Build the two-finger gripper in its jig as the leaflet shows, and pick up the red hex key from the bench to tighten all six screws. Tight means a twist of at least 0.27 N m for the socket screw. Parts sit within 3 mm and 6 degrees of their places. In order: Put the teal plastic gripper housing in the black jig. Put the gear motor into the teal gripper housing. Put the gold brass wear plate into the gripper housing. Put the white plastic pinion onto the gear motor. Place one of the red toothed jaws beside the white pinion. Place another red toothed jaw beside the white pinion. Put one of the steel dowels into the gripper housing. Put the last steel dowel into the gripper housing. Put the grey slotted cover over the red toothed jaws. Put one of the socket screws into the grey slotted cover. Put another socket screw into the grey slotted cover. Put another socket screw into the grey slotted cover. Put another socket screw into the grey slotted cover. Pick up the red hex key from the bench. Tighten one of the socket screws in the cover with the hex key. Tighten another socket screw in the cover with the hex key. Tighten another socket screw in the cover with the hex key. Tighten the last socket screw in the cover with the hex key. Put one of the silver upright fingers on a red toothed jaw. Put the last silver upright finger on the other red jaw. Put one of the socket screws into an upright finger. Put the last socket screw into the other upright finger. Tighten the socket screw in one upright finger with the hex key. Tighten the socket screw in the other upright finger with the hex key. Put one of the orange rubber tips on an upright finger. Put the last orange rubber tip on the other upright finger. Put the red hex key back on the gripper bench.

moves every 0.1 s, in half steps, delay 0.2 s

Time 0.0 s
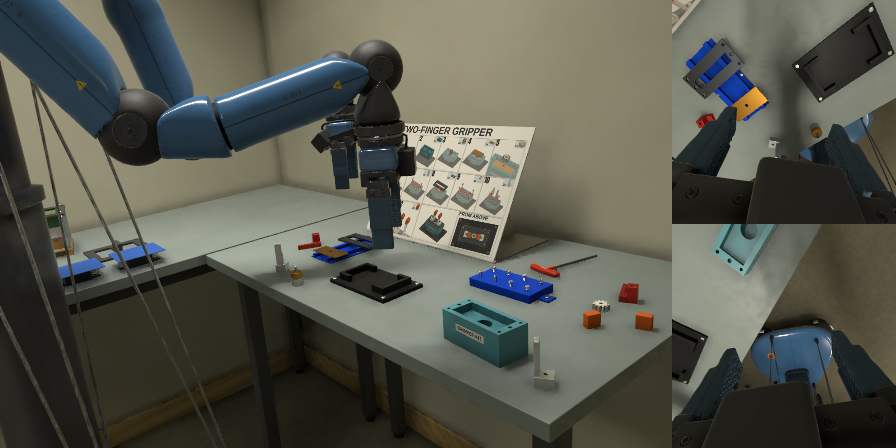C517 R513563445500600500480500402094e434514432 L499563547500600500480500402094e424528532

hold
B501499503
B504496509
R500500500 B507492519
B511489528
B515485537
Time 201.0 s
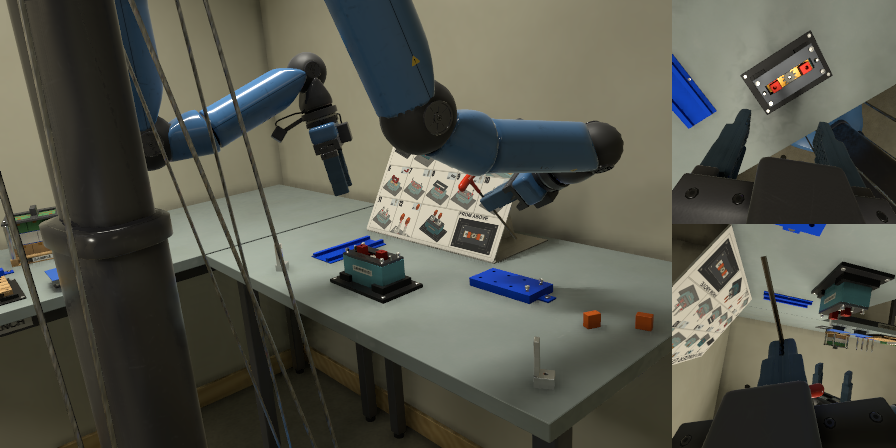C517 R562570503445546570437532429003e524520432 L498561522520598495492497400066e416525492

R477502491511520522500 L520498486499492506495
R477502491509518521500 L520498486501492504500
R475502489509518521500 L520496486501492504500
R477502488511518522500 L520496486501490507500
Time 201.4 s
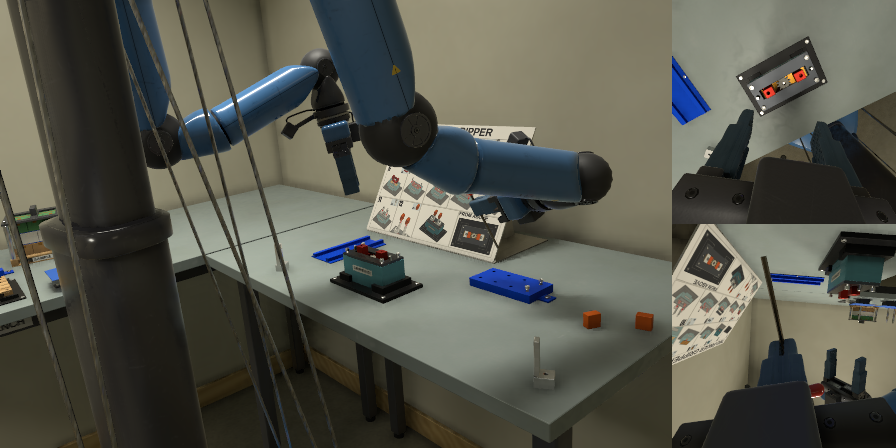C517 R556571501450531581422525442003e517522427 L502561519516599497499497400061e420525494

R478502489511520522500 L520498486501490507500
R478502489509520521500 L520498486501492504503
R477502488509518521500 L518496487501492504496
R478502489511518522500 L518498487499492506500
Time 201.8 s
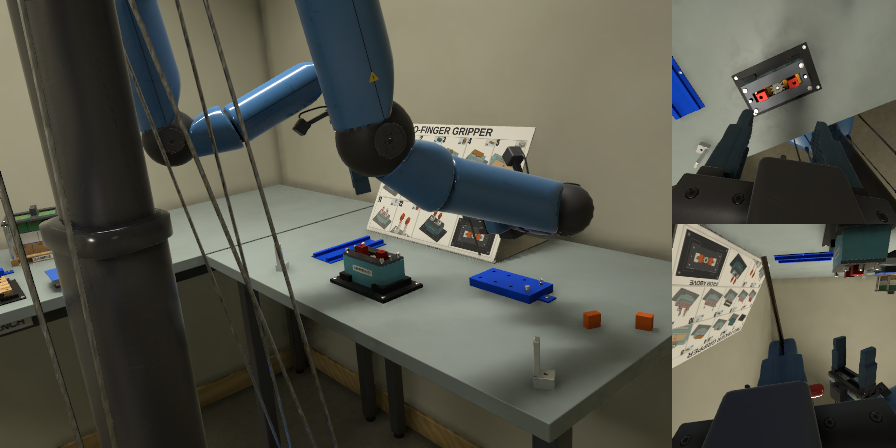C517 R551572498460516590410513458003e507524423 L507560516511599499507498400061e427525495

R480504491509518521500 L520498486499492506495
R480508491506514516500 L520496486501490504500
R478512489503508510500 L520496486501490504500
R480516491 L520498486501492504500
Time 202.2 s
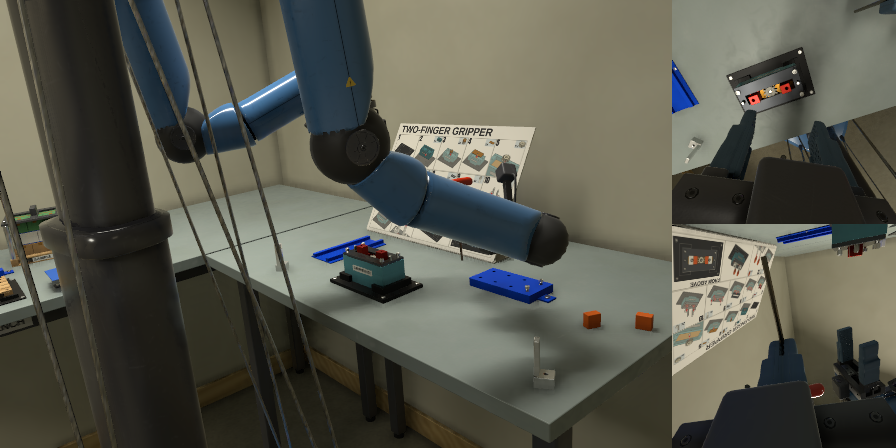C517 R546572497469505595405502469003e502525421 L511560513508600500513499401056e431524496

R479520494501500502500 L524498485501492504497
R481518495 L527498483498494504500
R483514496 L530498480500496503500
R489510496 L533498477500496503500
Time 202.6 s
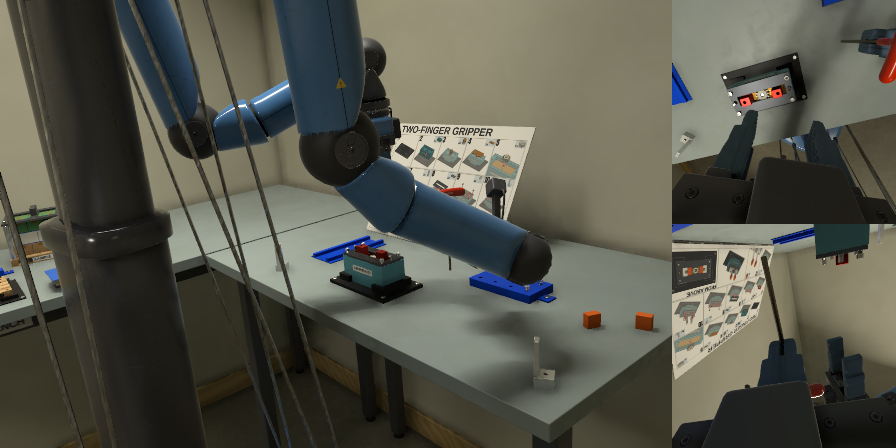C517 R542576495471502596404500471003e499525420 L516559510504600501519500402053e437523496

R492508496 L536498475498496501496
L536498475500496500500
L535498476500496500500
L536498475498496501500
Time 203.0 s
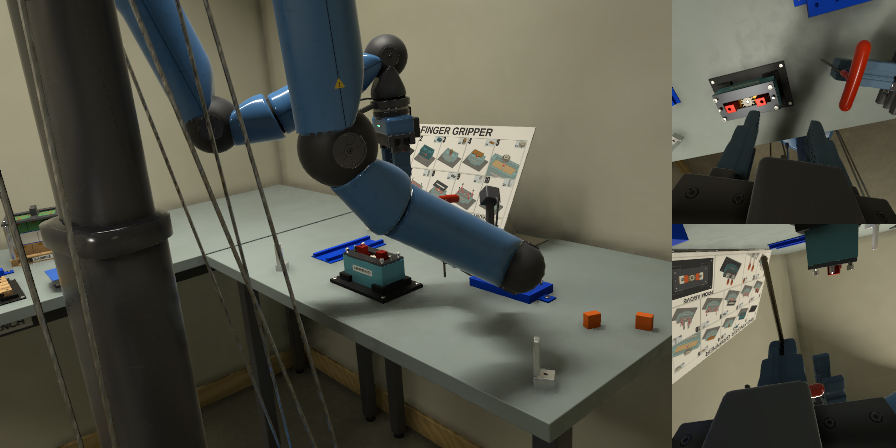C517 R539578494471502596404500471003e498525420 L524559504502600501523500403049e446520496

L536500475498496501497
L536500475500498500507
L536500475500498500500
L533498477498496501500
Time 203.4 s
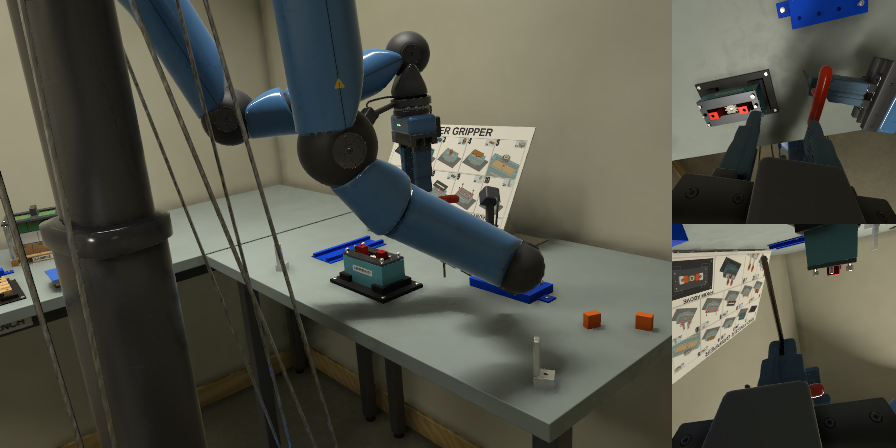C517 R539578494471503596404500471003e498525420 L532559499501600500525500403046e452518495

L527498483498496501500
L519500489
L514500491500500500503
hold
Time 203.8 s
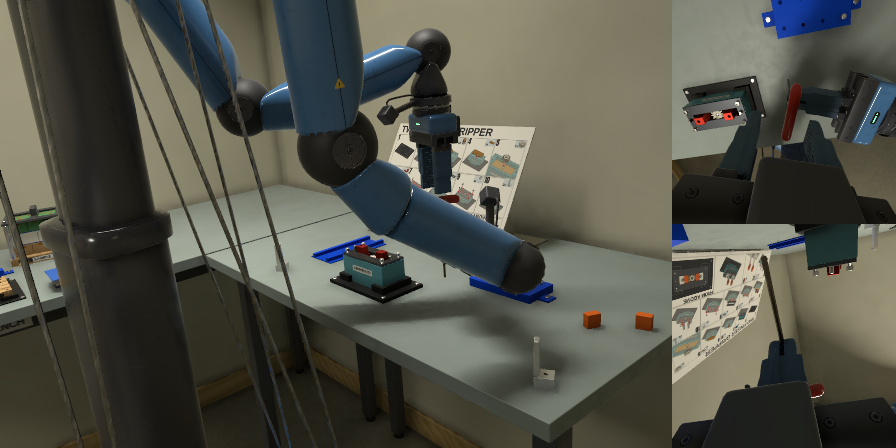C517 R540578494471503596404500471003e498525420 L538559495500600500528500404046e459515494

L502498499500500500495
hold
hold
L500500500500500500505
hold
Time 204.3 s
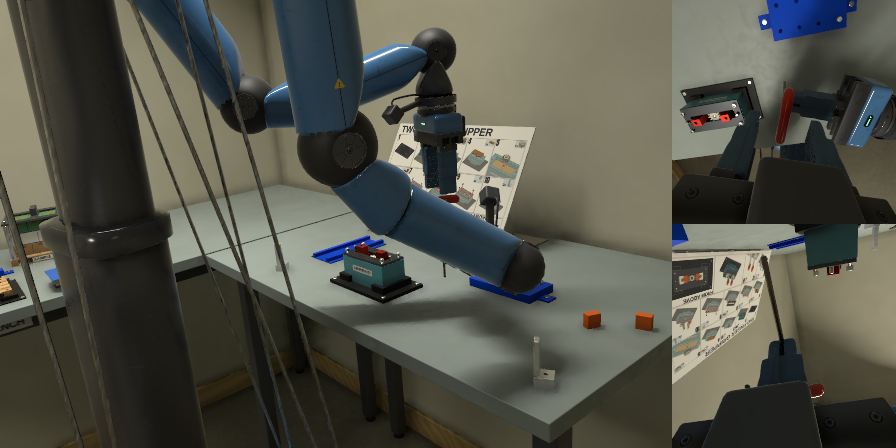C517 R539578494471503596404500471003e498525420 L540559494500600500528500404049e461514493

hold
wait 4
L500504500500500500496
L499508498500498500487
L497512500
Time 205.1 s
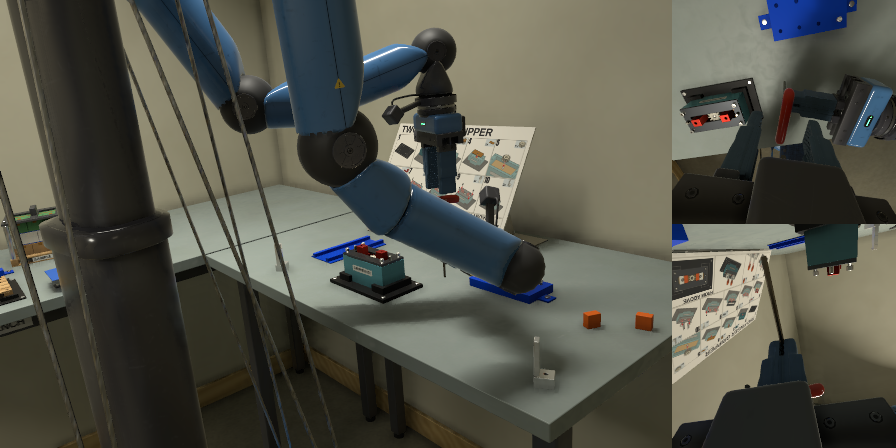C517 R540578494471503596404500471003e498525420 L540559494500600500528500404044e461514493

L497516500502500499484
L498522501
L499524498500500500495
L499524498
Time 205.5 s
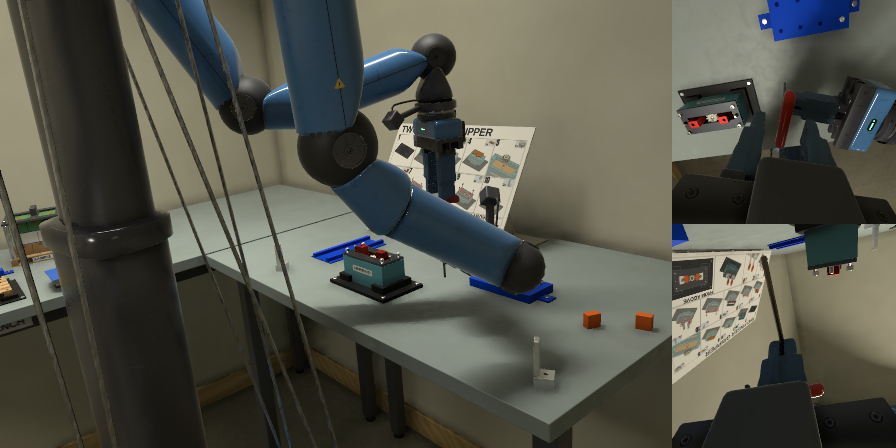C517 R540578494471503596404500471003e498525420 L540562494500600500528500404032e460515493

L500522500
L498522501
L498522501
L500518500
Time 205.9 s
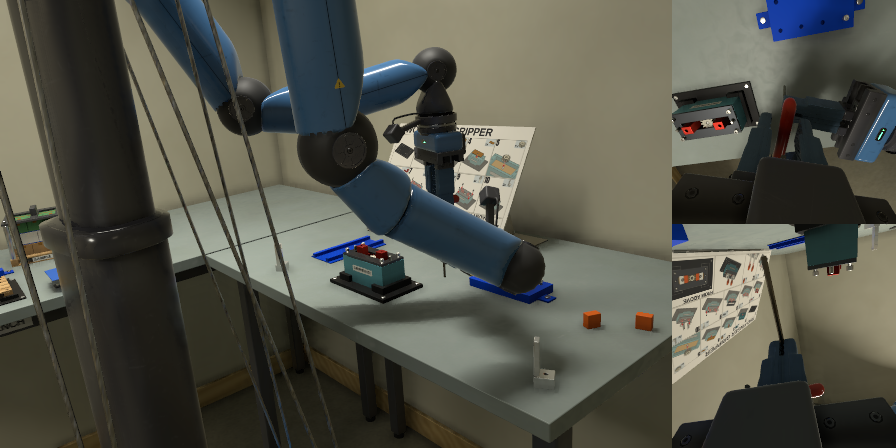C517 R540578494471503596404500471003e498525420 L539567494500600500528500404027e460515493

L502514499500500500503
L500510500
hold
L500500500
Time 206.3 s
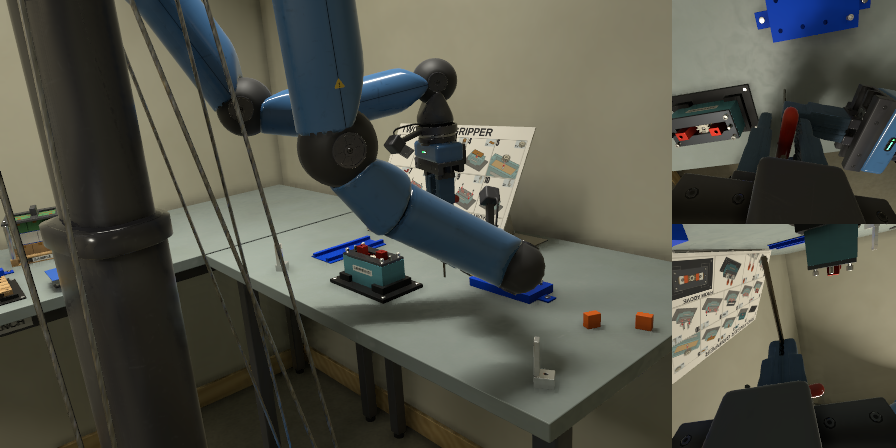C517 R539578494471503596404500471003e498525420 L540572494500600500528500404027e460515493

L500500500500500500494
hold
hold
L499500498500500500504
hold
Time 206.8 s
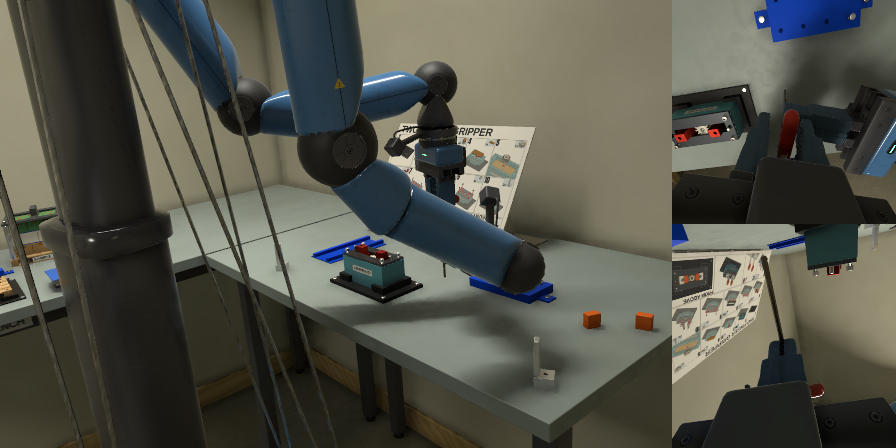C517 R539578494471503596404500471003e498525420 L539572494500600500528500404028e460515493

hold
L500498500
hold
hold
hold
L500500500500500500493
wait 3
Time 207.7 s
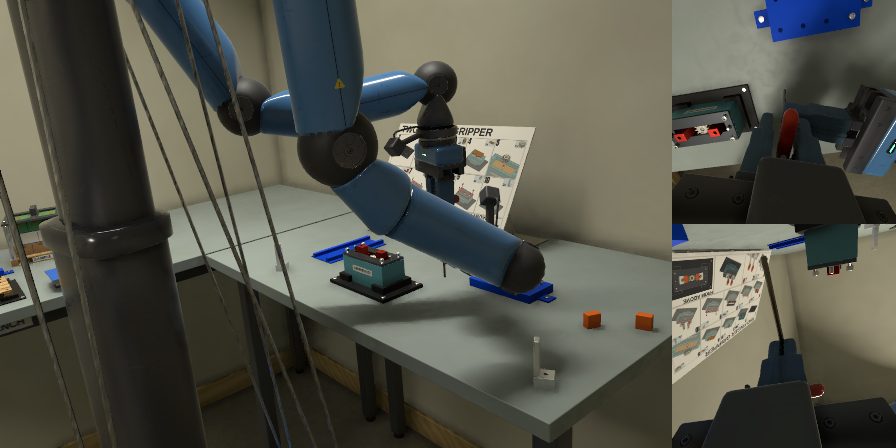C517 R540578494471503596404500471003e498525420 L539572494500600500528500404024e460515493

L500498500
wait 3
L500500500500500500492
L500500500500500500492
L500500500500500500492
hold
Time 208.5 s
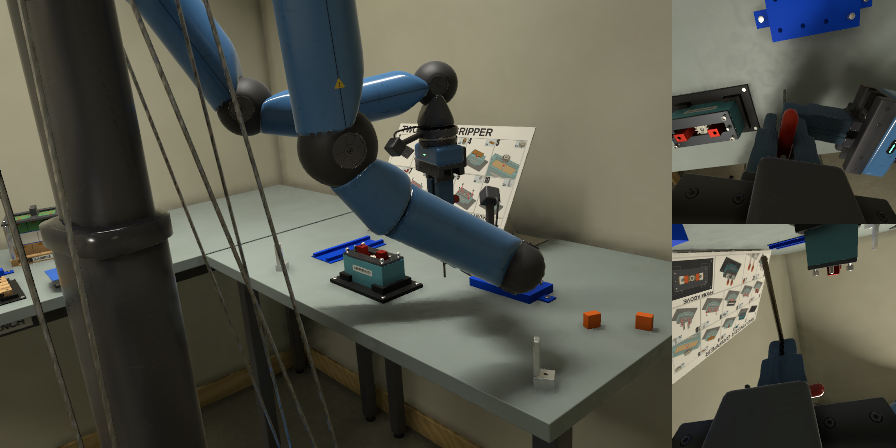C517 R540578494471503596404500471003e498525420 L540572494500600500528500404017e460515493

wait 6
R500500500500500500521
hold
hold
hold
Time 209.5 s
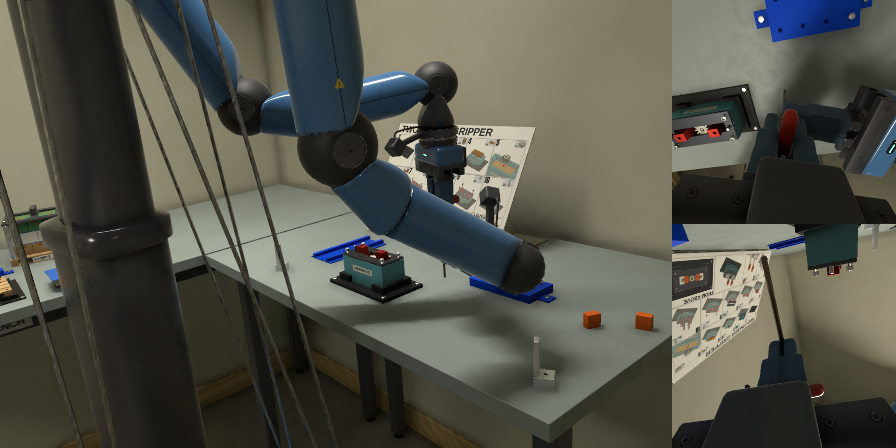C517 R540578494471503596404499471003e498525420 L540572494500600500528500404016e460515493

hold
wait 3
R499498498
R499498496
R501500492
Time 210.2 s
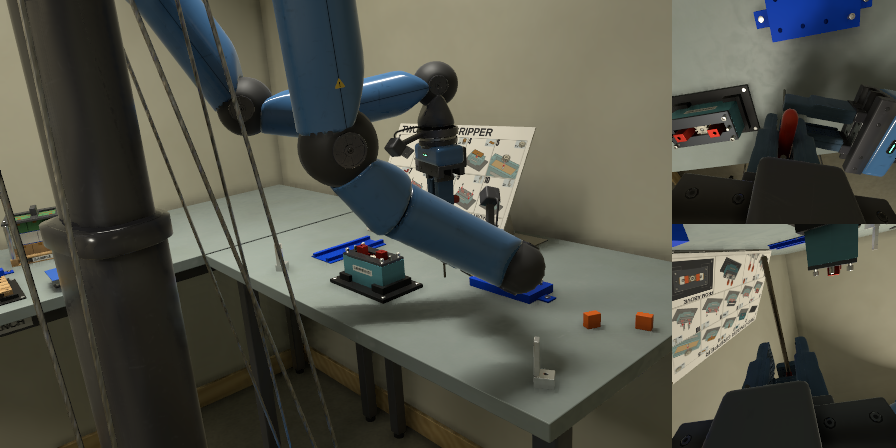C517 R540578494471503596404500471024e498525420 L540572494500600500528500404016e460515493

R504500489500500500504
R504498486
R504498486 L500498500
R503500485
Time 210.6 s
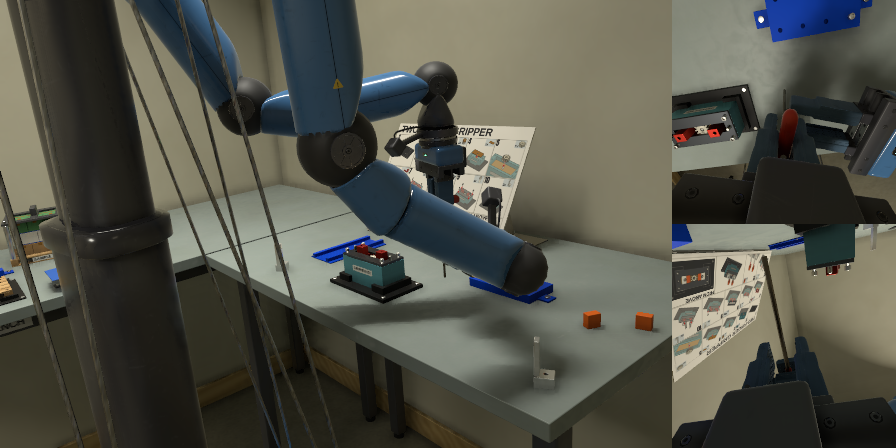C517 R540578492471503596404500471024e498525420 L540572494500600500528500404016e460515493

R499502483500498500516 L498494501499496498500
R495502481503490500500 L498486501500484500500
R489502481504482502519 L497480503500472500500
R485504482504478502500 L497478503500466500500
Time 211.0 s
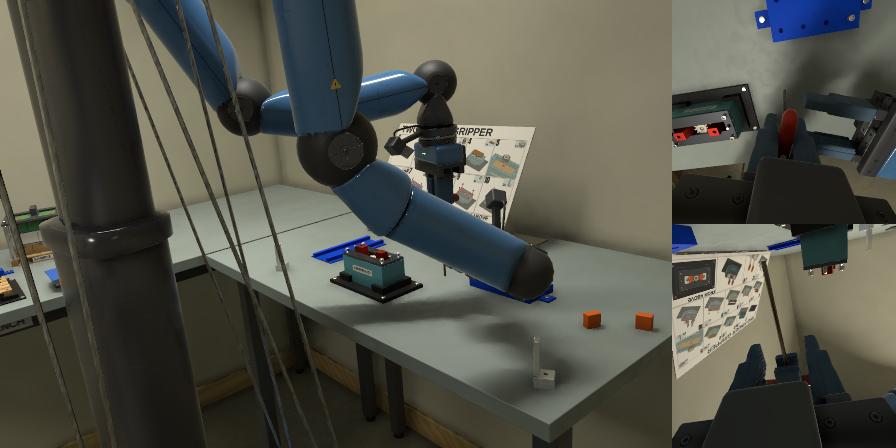C517 R540579488470502595405499470044e498525419 L539572494500600500531500405016e460515493

R480504485503478500509 L495476504500466500500
R475504492500482500500 L497474505500466500500
R473504496500486500506 L498474504500464500500
R470504499500488500500 L495476504500464500500
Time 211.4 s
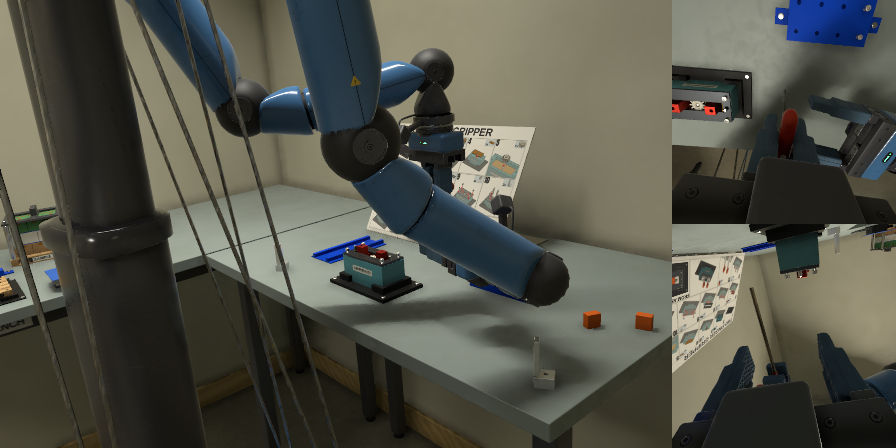C517 R537579485455500590410500455067e505525421 L539566494500600500554500416016e459515493

R470502502500488500505 L493478504500464500500
R473502505500490500500 L490486503500464500500
R478502505500492500500 L487494506500464500500
R484502503500494500500 L485500507500464500500
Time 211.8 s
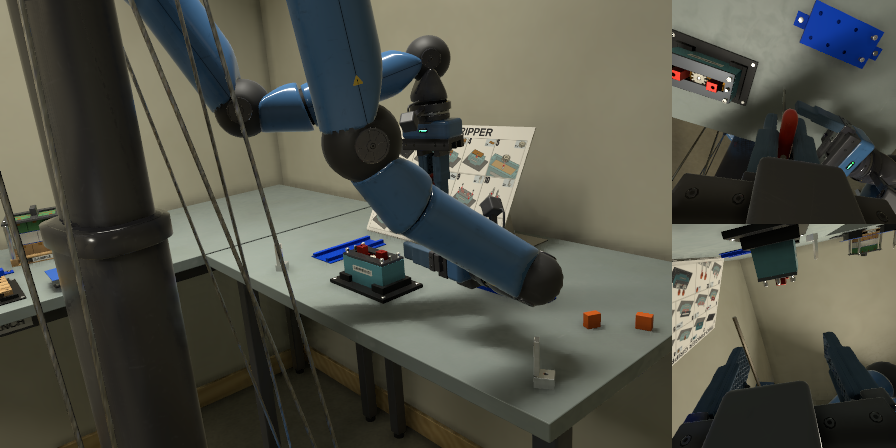C517 R530580485447500585415500447078e505525421 L537561495500600500578500437016e458516494

R488500502500496500500 L484500506498464501500
L484500506498464501500
R498500501500500500505 L484500506500464500500
L484500506501464502500
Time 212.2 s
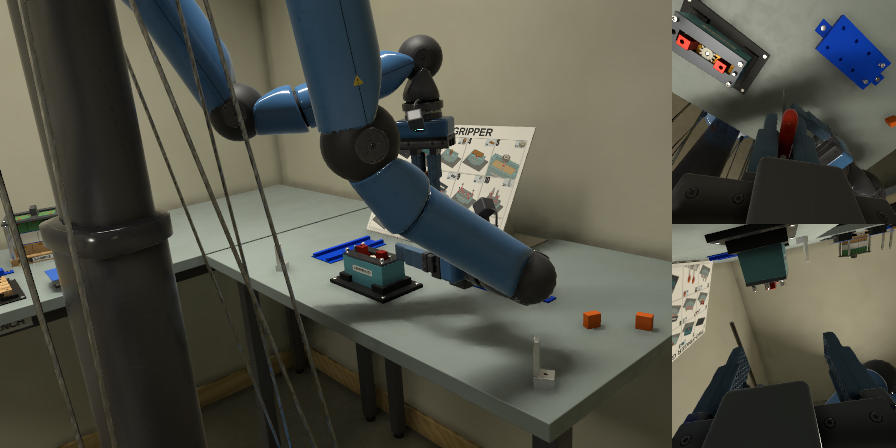C517 R527581486444499583417500444078e505525422 L534561497500600499592500461016e455517494

L485500504501464502500
L485500504500464500500
R500500500500500500505 L484498506500464500500
R500498500500500500497 L484498506500462500500
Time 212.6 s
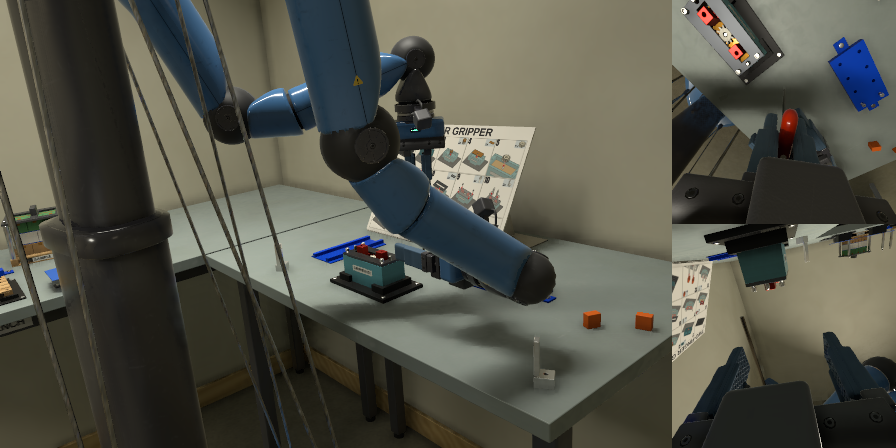C517 R527581486444499583417500444083e505525422 L530561498500600500599500489016e452518494

L484498506500462500500
L484500506500464500500
L483500504500464500500
L483498504500464500500
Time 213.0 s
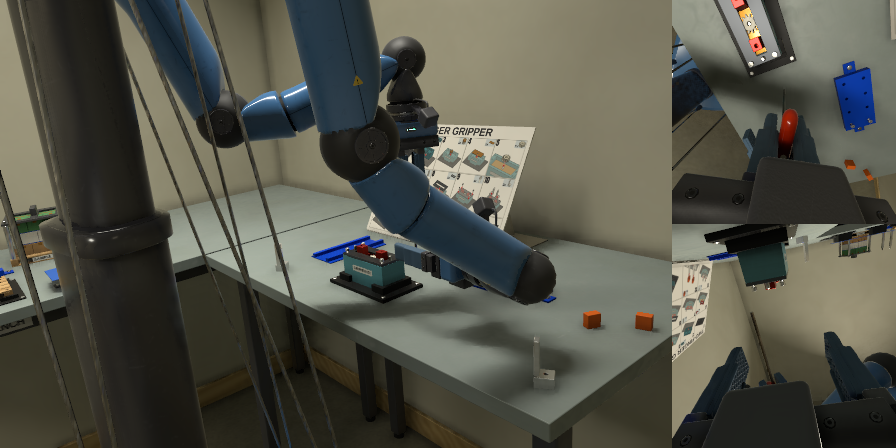C517 R527581486444499583417500444080e505525422 L527561499500600500599500514016e450519495

L484498506500464500500
L484500506500464500500
L484500506500464500500
L484498506500462500500
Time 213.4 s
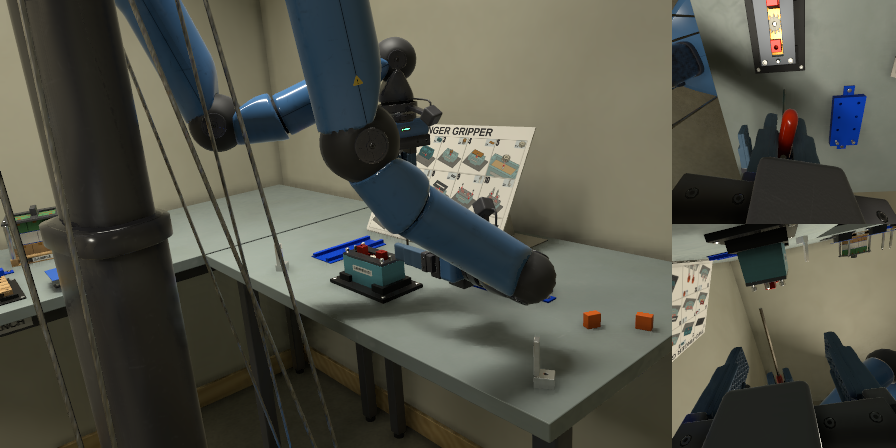C517 R527581486444499583417500444080e505525422 L524561500500600500591500541016e446520495

L484500506500462500500
L484500506500464500500
L484498506500464500500
L484498506500464500500
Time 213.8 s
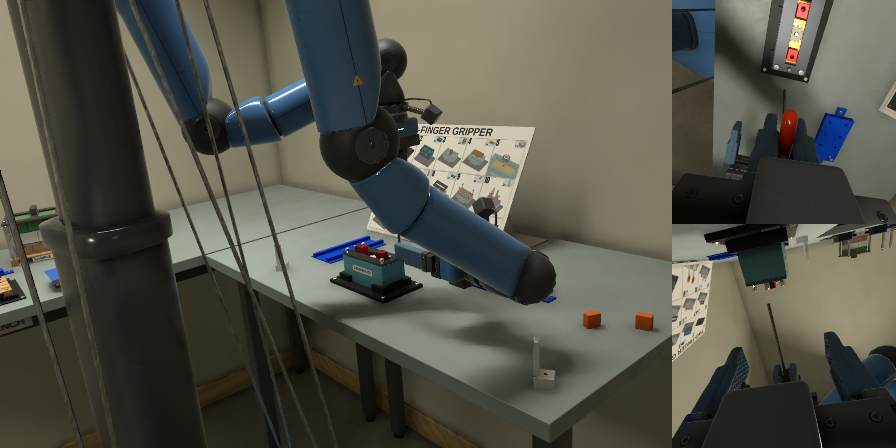C517 R527581486444499583417500444080e505525422 L520561501500600499575500566016e443521495

L484500506500464500500
L484500506498464501500
L485500504498464501500
L484500506500464500500
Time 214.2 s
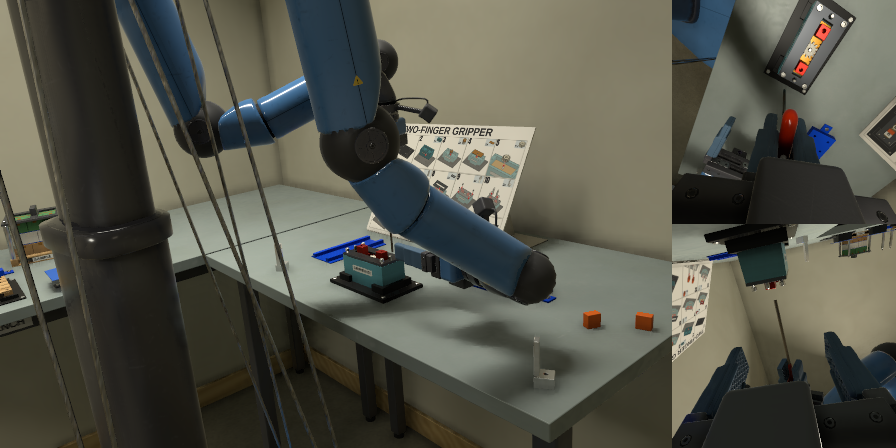C517 R527581486444499583417500444080e505525422 L517561503500600499554500584016e440522495

L484500506501462502500
L485500504500462500500
L487498503500466500500
L490498503500480500500
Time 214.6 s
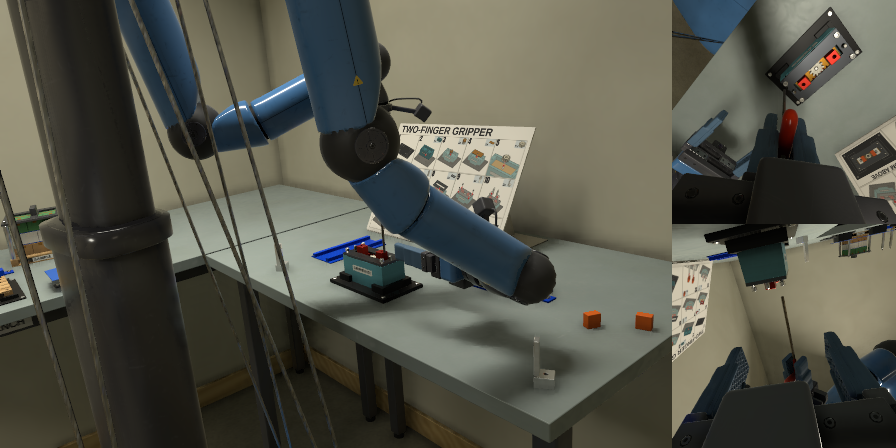C517 R527581486444499583417500444080e505525422 L513561504500600499524501597016e436523495

hold
L498500501
L500500500
hold
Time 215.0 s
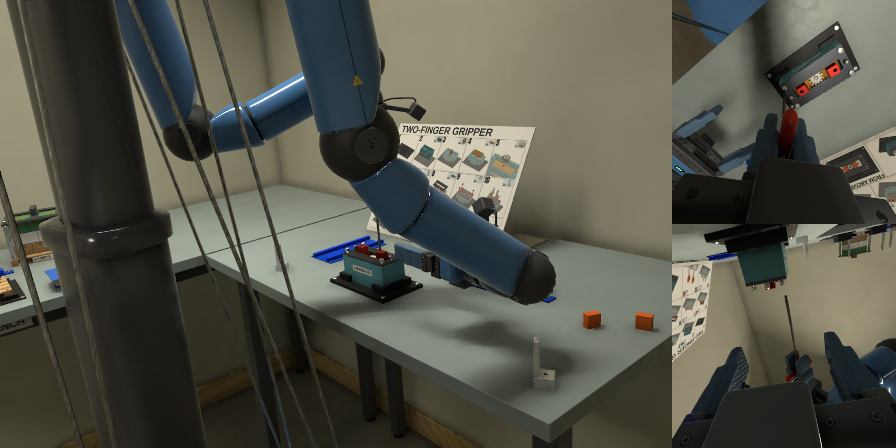C517 R527581486444499583417500444080e505525422 L511561504500600499515501599016e435523495

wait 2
L500504500500508500500
L500508500500518500500
L502508499500522500500
L502508499502522499500
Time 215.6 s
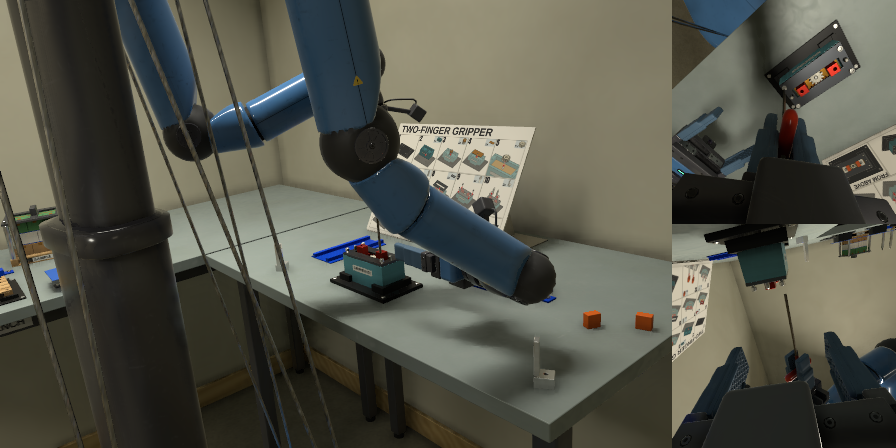C517 R527581486444499583417500444080e505525422 L512562504500600499522501598016e435523495

L500508500502522499500
L500508500500520500500
L501504502500512500500
hold
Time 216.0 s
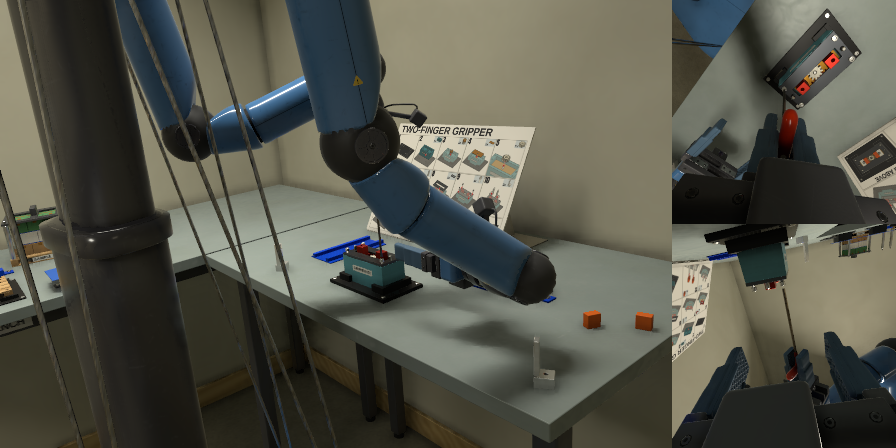C517 R527581486444499583417500444080e505525422 L512564504501600500536500593016e434524495

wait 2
L499500498
L499502496
L500504497
L500504500
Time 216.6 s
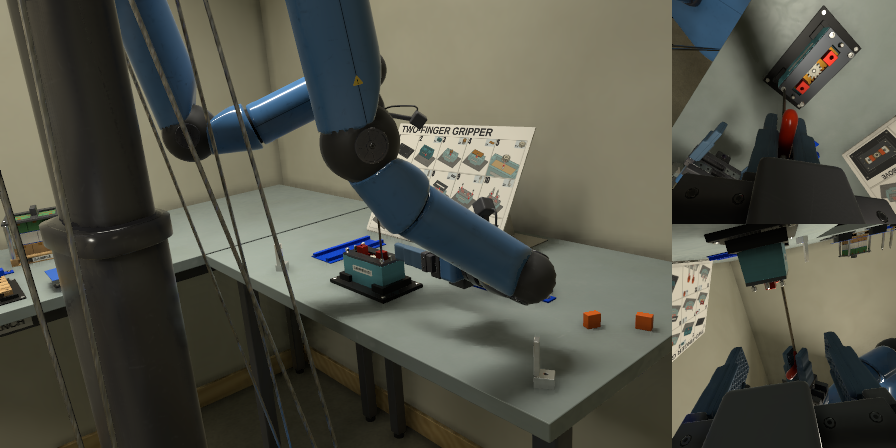C517 R527581486444499583417500444080e505525422 L512564504501600500539500592016e434524495

L498504501
L498506501
L500508500
L500510500
hold
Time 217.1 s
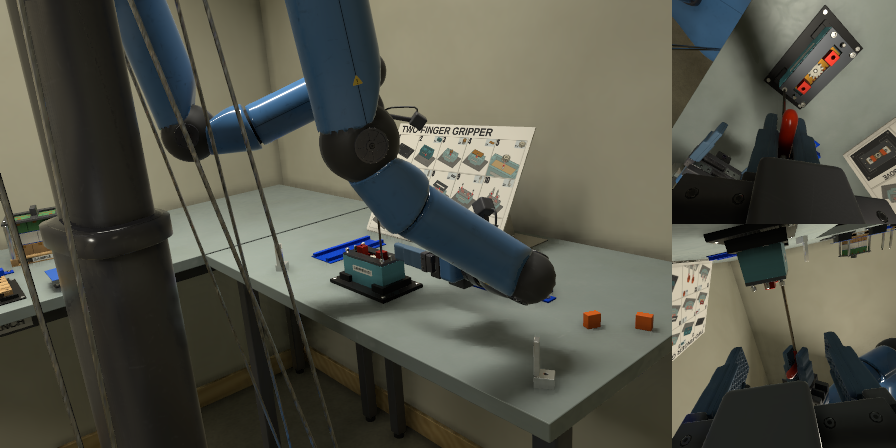C517 R527580486444499583417500444080e505525422 L512565504501600500539500592016e434524495

L498510501
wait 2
L498506501
L498504501
R500500500 L498502501
L498498501
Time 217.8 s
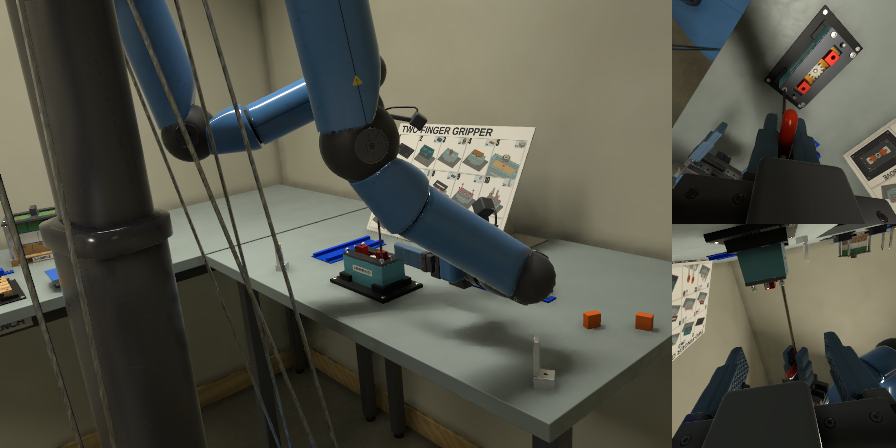C517 R527581486444499583417500444080e505525422 L512565504501600500539500592016e434524495

R500500500
hold
hold
L500500500
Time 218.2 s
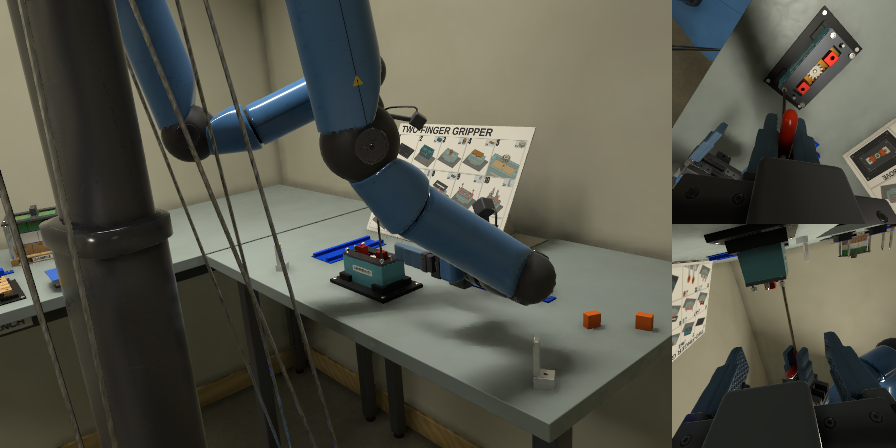C517 R527581486444499583417500444080e505525422 L512564504501600500539500592016e434524495

L500502500
L500504500
L500504500
L498504501
L500504500
